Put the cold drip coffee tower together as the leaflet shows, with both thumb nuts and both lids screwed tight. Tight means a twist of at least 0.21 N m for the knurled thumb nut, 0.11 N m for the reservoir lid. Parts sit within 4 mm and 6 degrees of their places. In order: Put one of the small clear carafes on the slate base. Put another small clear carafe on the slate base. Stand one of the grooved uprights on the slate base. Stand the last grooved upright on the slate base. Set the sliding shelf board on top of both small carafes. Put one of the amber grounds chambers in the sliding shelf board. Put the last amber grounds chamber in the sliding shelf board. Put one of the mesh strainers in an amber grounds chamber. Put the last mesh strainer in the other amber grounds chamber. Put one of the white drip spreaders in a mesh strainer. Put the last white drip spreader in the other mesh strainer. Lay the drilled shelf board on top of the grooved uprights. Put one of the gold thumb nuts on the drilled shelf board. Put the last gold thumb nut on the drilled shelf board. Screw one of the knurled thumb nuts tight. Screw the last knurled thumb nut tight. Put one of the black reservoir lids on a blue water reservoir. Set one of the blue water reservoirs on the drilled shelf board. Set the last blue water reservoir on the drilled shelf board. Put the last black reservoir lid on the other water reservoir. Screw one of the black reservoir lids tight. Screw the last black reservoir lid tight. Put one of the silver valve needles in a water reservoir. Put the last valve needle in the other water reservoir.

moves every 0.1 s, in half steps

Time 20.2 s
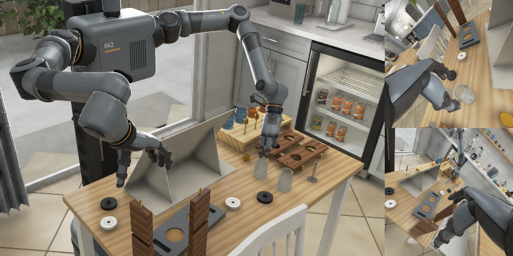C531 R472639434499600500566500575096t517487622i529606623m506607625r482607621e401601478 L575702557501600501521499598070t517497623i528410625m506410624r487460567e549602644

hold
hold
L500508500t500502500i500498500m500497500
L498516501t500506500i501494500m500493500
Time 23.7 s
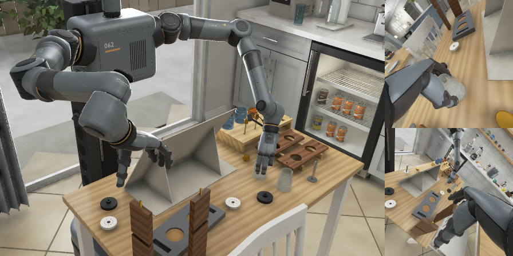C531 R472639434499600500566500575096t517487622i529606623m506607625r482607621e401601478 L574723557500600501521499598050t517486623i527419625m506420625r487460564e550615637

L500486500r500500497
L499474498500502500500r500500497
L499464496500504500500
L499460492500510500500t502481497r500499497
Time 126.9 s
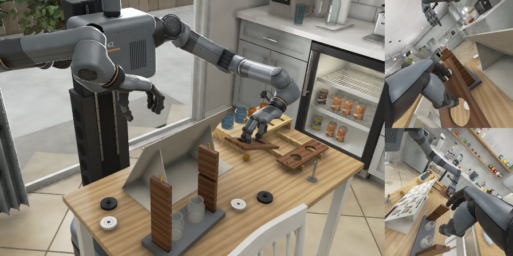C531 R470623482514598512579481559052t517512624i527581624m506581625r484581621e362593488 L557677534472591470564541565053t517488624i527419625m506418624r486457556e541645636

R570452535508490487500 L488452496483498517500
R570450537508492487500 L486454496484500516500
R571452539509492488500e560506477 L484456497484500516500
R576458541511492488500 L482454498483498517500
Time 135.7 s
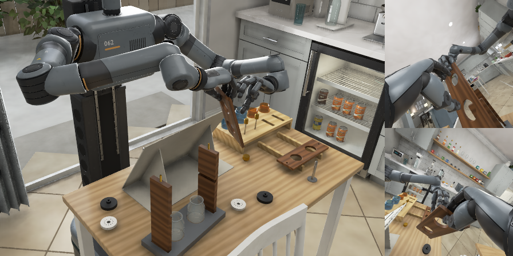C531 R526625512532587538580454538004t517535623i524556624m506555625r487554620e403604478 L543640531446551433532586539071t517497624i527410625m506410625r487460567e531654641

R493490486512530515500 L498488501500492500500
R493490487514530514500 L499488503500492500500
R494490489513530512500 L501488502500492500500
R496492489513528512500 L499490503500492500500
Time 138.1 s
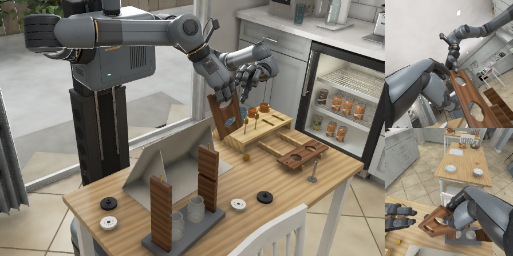C531 R527620505527586544552525418004t517535623i524556624m506555625r487554620e411574485 L543630530461551423523586545071t517497624i527410625m506410625r487460567e530652651

R504500499510528516500e528482513
R504498499510530516500
R504496501510530516500
R506496504510528516500
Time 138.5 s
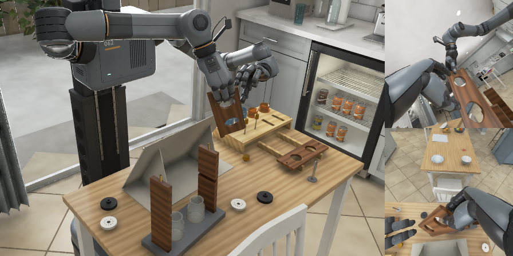C531 R528620504527586544532535412004t517535623i524556624m506555625r487554620e417571488 L543630530461551423523586545071t517497624i527410625m506410625r487460567e530652651

R510492509510528518500
R510492511510530518500
R510492511510530516500
R510492511508528516500
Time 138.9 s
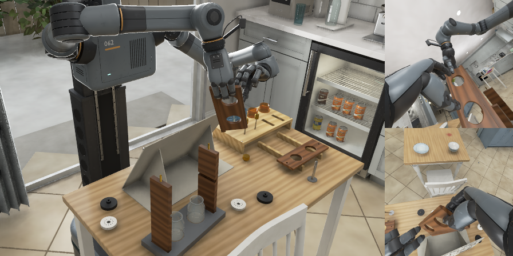C531 R531619506526585545504546411004t517535623i524556624m506555625r487554620e426569492 L543631530461551423523586545071t517497624i527410625m506410625r487460567e530652651

R508492510508528516500 L498498501
R508492510510528516500
R508492510509526514500e533492529
R508494510507522513500
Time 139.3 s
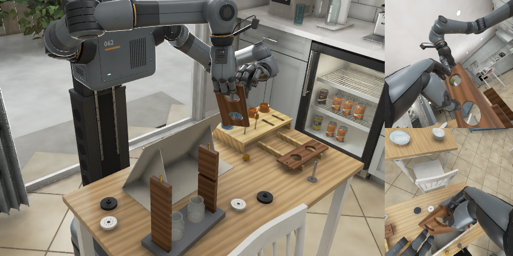C531 R532617508525586545480550416004t517535623i524556624m506555625r487554620e434567498 L543630530461551423523586545071t517497624i527410625m506410625r487460567e530652651

R505492509506518511500
R505494507506516511500
R504496505505514509500
R505496502505512507500
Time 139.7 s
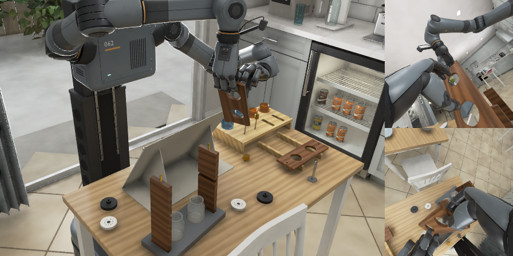C531 R534616510524586545466551421004t517535623i524556624m506555625r487554620e439567502 L543630530461551423523586545071t517497624i527410625m506410625r487460567e530652651

R503496503504510505500
R503496501
R500496500501504502500
hold
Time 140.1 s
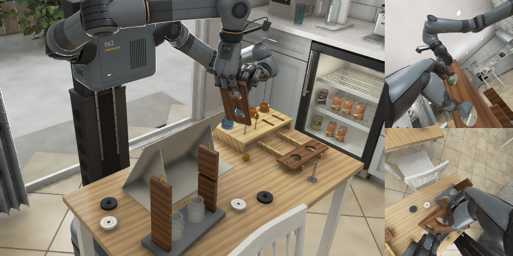C531 R534616510524586545460552424004t517535623i524556624m506555625r487554620e441568504 L543630530461551423523586545071t517497624i527410625m506410625r487460567e530652651

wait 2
L500500500
L499502498502502499500
L497504497
L495506493504504501500
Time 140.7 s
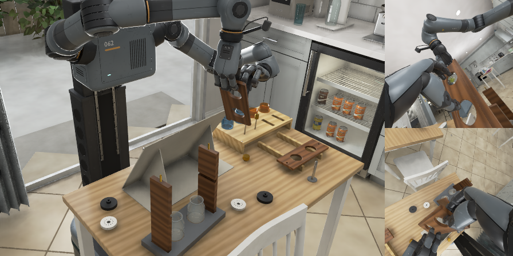C531 R534615510524586545460552424004t517535623i524556624m506555625r487554620e441568504 L543631530460551424524586545071t517497624i527410625m506410625r487460567e530652650

L495506491504504501500
L497506491504504501500
L497508492504504501500
L495506493504504499500
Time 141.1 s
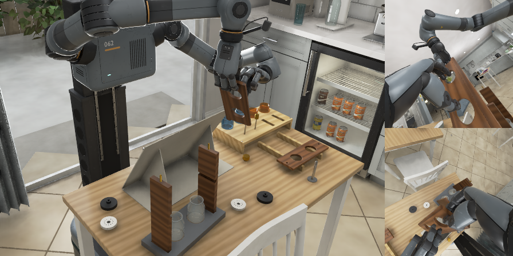C531 R534616510524586545460552424004t517535623i524556624m506555625r487554620e441568504 L542633528458554427525584548071t517497624i527410625m506410625r487460567e532651648

L495506491
L495506491502502499500
L494506494e504494499
L494504494
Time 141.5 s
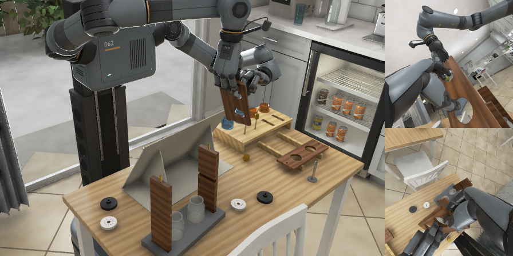C531 R534615510524586545460552424004t517535623i524556624m506555625r487554620e441567504 L541634527457555429526584548071t517497624i527410625m506410625r487460567e533651647

L493504492
L495504491
L495506491
L495506493
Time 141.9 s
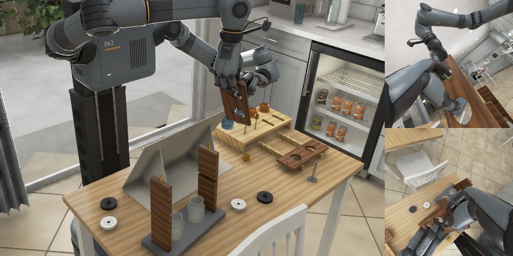C531 R534616510524586545460552424004t517535623i524556624m506555625r487554620e441567504 L540635525457555429526584548071t517497624i527410625m506410625r487460567e533651646

L495506493
L496504495
hold
hold
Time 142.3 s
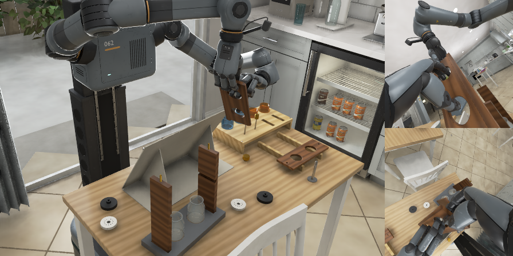C531 R534616510524586545460552424004t517535623i524556624m506555625r487554620e441567504 L539636524457555429526584548071t517497624i527410625m506410625r487460567e533651646

L500500500
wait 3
L497500497
hold
L497500497
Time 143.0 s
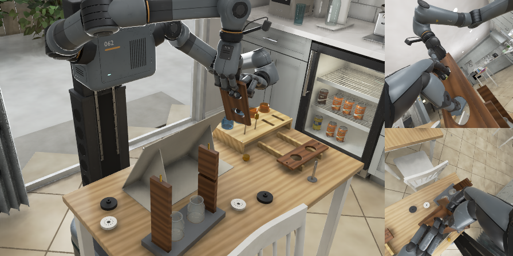C531 R534616510524586545460552424004t517535623i524556624m506555625r487554620e441567504 L539636523457555429526584548071t517497624i527410625m506410625r487460567e533652645

hold
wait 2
Lt500496500i500503500m500505500
hold
Rt503527489m500489495r500496498 Lt500496500i500503500m500505500
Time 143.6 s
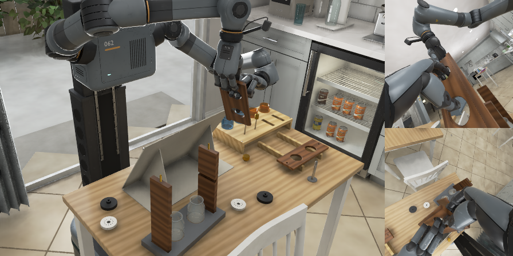C531 R534616510524586545460552424004t517535623i524556624m506555625r487554620e441567504 L539636523457555429526584548065t517495624i527412625m506413625r487460567e533652645

Lt500496500i500503500m500505500
Lt500496500i500504500m500505500
Lt500496500m500502500
Lt500496500i500504500m500500499
Lt500496500i500504500
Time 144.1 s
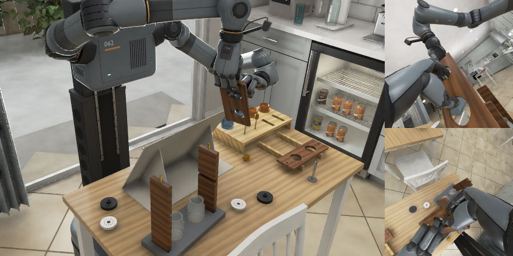C531 R534616510524586545460552424004t517534623i524555624m506554625r487553620e441567504 L539636523457555429526584548056t517489624i527417625m506416624r487460567e533652645

Lt500501500i500500499
Lt500494500i500502500m500505500r500500499
Lt501485498i500506499m500509499r500500497
Lt502479497i499510499m500511498
Li499510499r500500497
L500500500t501479497i499512499m500513498r500500497
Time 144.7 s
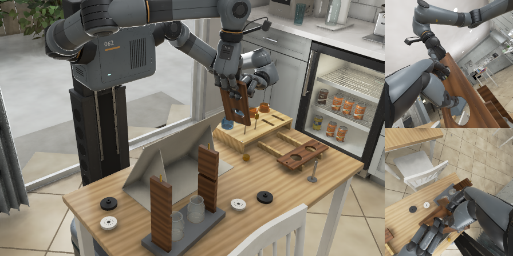C531 R534616510524586545460552424004t517534623i524555624m506554625r487553620e441567504 L539636523457555429526584548052t517487624i527418624m506418624r487460564e533652645

Lr500500497
Lr500500497
Li499511499r500500497
hold
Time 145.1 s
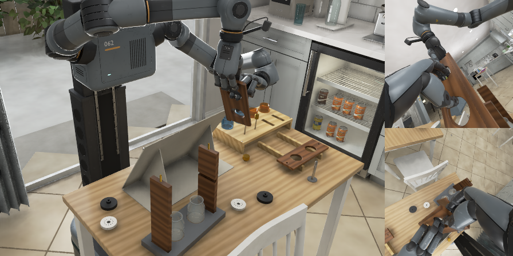C531 R534616510524586545460552424004t517534623i524555624m506554625r487553620e441567504 L539636523457555429526584548052t516487624i527419624m506418625r487460560e533652645

Lt502478497r500499498
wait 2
Rt501515495i499491496m500495497r500499500 Lr500499498
Rt500501500i500499500m500499500r500499500
Rt500499500i500501500m500501500r500501500
Rt500499500i500502500m500502500r500502500
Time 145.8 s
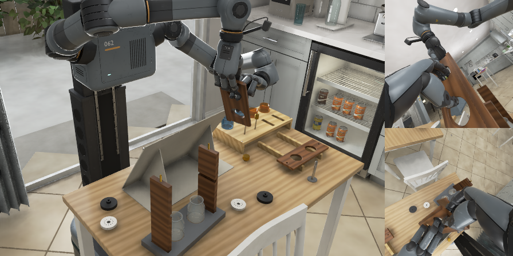C531 R534616510524586545460552424008t517532624i524557625m506555625r487554620e441567504 L539636523457555428526584548052t516487624i527419624m506418625r487458556e533652645

Rt500499499m500502499r500503500
Rt500498500i500502500m500503500r500503500
R500500500t500492500i501509500m500510500r499509500
Rt500488500i501514500m500512500r499511500
Rt500487500i501515500m500516500r499516501
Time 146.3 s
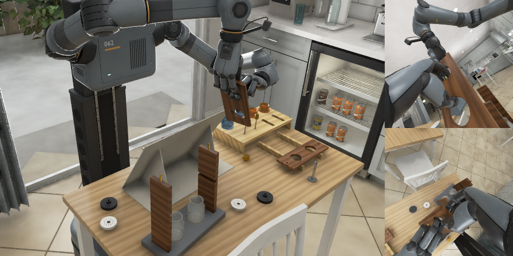C531 R534615510524586546460552424024t517525624i525565625m506565625r486563620e441567504 L539637523457555429526584548052t516488624i527419624m506419625r487458556e533652645

Rt500493500i501510500r499513501
hold
hold
hold
Rr500501500
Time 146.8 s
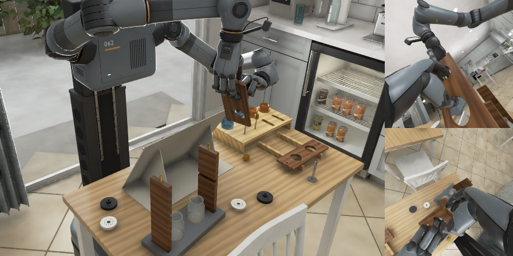C531 R534616510524586546460552424041t517518624i526575625m506576625r485576621e441567504 L539636523457555429526584548052t516488624i527419624m506419625r487458556e533652645

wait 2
R497496499 Lt503478496i499510499r500499500
R497490497
R495480491
R493472486
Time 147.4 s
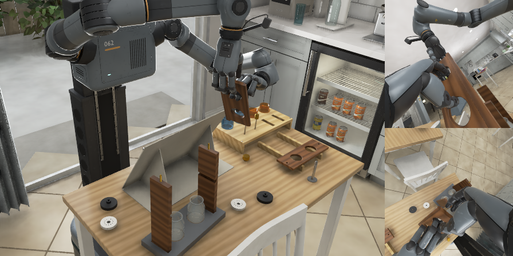C531 R534613509524586546460552424041t517518624i526575625m506576625r485576621e441567504 L539636523457555429526584548052t517488623i527419624m506419625r486457556e533652645

R486464479500498500500
R481460475498496501500
R474466469496490501500
R467482467492482501500
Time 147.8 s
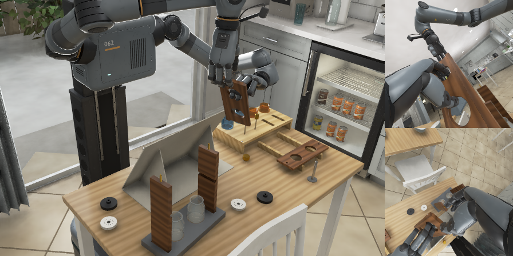C531 R529605503522587545464550421041t517518624i526575625m506576625r485576621e438565503 L539636523457555429526584548052t517488623i527419624m506419625r486457556e533652645

R463496468487476500500
R460502472485472501500e457488479
R458502472486472503500
R458502472486472503500
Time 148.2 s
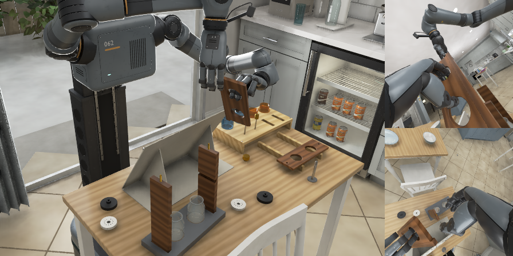C531 R520606496512591539481541411041t517518624i526575625m506576625r485576621e429563498 L539636523457555429526584548052t517488623i527419624m506419625r486457556e533652645

R460502472485470501500
R460502472487470500500
R460502470488472502500
R458502470486472503500
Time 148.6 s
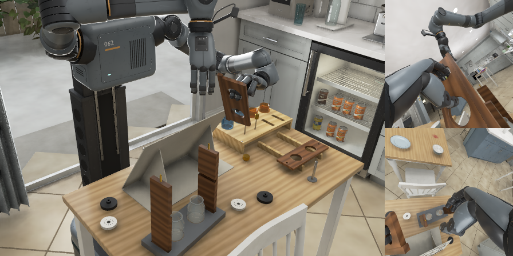C531 R511606490504595532501532405041t517518624i526575625m506576625r485576621e419563493 L539636523457555429526584548052t517488623i527419624m506419625r486457556e533652645

R456502471485472501500 L498500501
R456504471485470501500e442500486 L497500499502500499500
R453508470487470500500 L494498496505500496500
R446514468489470500500 L494498496508502493500
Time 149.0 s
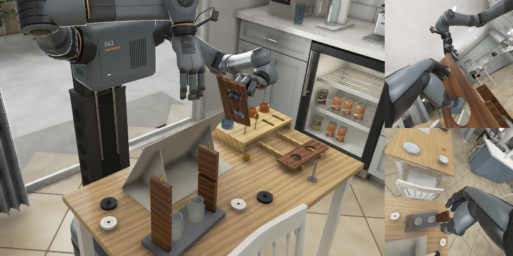C531 R501608483497598522523522405041t517518624i526575625m506576625r485576621e407564490 L539637523458557430528582550052t517488623i527419624m506419625r486457556e533651645

R442522467489470500500 L494498494510504492500
R437530467491470499500 L491498493514504491500
R434538468492470496500 L490498491515504488500
R430542470494470496500 L490496489517504488500
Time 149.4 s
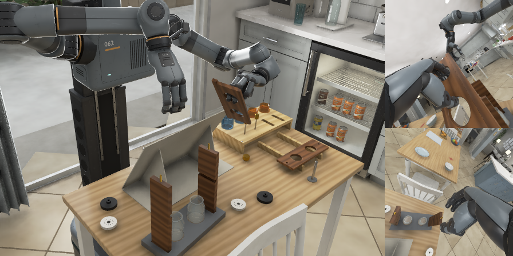C531 R488615476495599514544515412041t517518624i526575625m506576625r485576621e389569487 L537637521460567438535574557052t517488623i527419624m506419625r486457556e538645644

R429546472494470496500e406526510 L487496488519504487500
R429548472495470498500 L485496488520506484500
R429550472495468498500 L485498488520506484500e528452482
R430552470496468495500 L485500486520506484500
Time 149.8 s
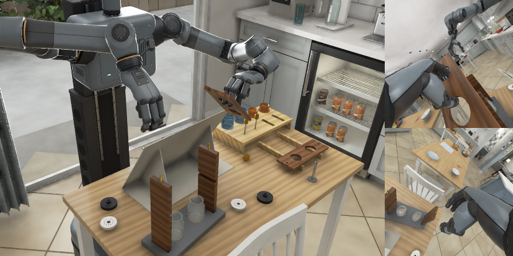C531 R472626469495600509564510424041t517518624i526575625m506576625r485576621e369575490 L534637519466580450545560566052t517488623i527419624m506419625r486457556e543637641

R429554468496468495500 L482500485520504484500
R427554468496470495500 L477500483520504484500
R428552470496470495500 L469504477520506484500
R428552470496470495500 L460508472519506483500t501478497m500511498
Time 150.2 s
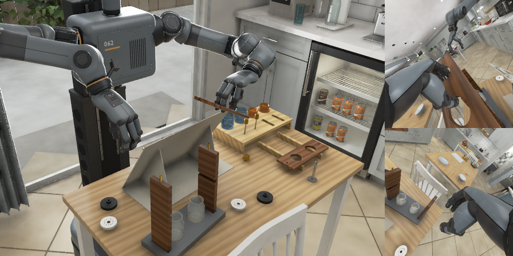C531 R457637462498600505581505441041t517518624i526575625m506576625r485576621e352580498 L529638515474590465554544572052t517488623i527419624m506419625r486457556e547629634

R428556470497470497500 L455510467517506483500
R427560473495470498500 L449514465516506486500
R431562478495472498500 L446516462512506487500
R437562484497474497500 L442518461511506488500
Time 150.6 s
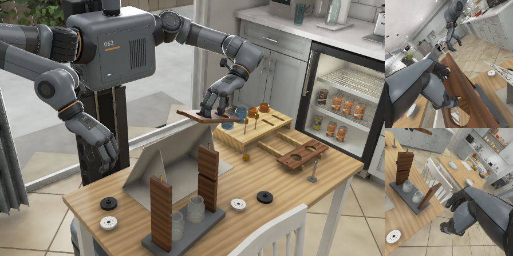C531 R442650457499600501591501459041t517518624i526575625m506576625r485576621e343583507 L518642507483596476562529573052t517488623i527419624m506419625r486457556e549626622

R444560492499476498500 L442518463511506488500
R453560498500480500500 L443516465511506488500
R459558504498484501500 L443516465511506490500
R464554506498486501500 L445518464511504490500
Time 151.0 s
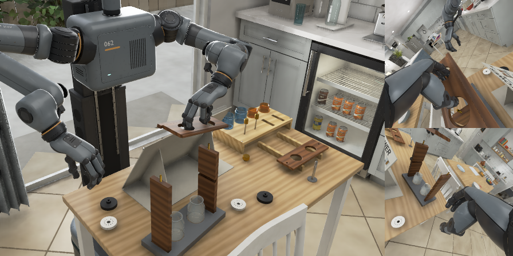C531 R432663457500600500596500473041t517518624i526575625m506576625r485576621e341583510 L506646500490598486567517572052t517488623i527419624m506419625r486457556e548625608

R468548507500488500500 L446518466511504488500
R474542505500490500500 L442518467509506488500e484486438
R478534504500492500500 L444518467509506488500
R482528504500494500500 L448516467509506490500
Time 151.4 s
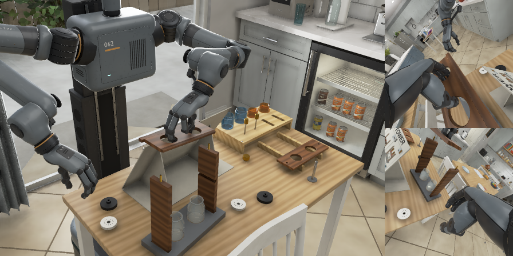C531 R427672457500600500598500480041t517518624i526575625m506576625r485576621e340584510 L494650492498600494571506570052t517488623i527419624m506419625r486457556e544622594

R487520505501496502500 L453514470509504490500
R491516505501496502500 L457514473507504491500
R495508504 L462512477506504494500
R499504503 L468510482504502494500
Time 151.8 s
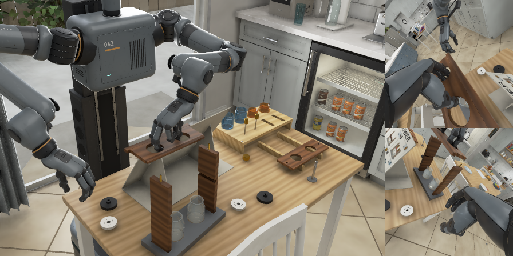C531 R425675458500600500598500482041t517518624i526575625m506576625r485576621e340584510 L486653487504600500573497568052t517488623i527419624m506419625r486457556e539621583

R501500502 L473508484504502494500
L478506486504502494500
L483504489503502497500
L487502494
